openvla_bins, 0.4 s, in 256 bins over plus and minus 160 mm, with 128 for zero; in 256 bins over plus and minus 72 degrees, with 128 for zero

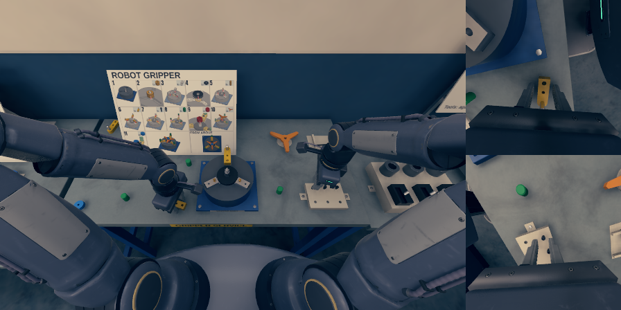R 267 87 658, 0 58 81, 26 -78 56, 21. L -177 157 663, 0 58 81, -30 77 -56, 38. Base. Head 0 54. Camera 647, 0 -58 -81

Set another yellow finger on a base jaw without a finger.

128 128 128 128 128 128 50 128 128 128 128 128 128 0 128 128 128 128 128
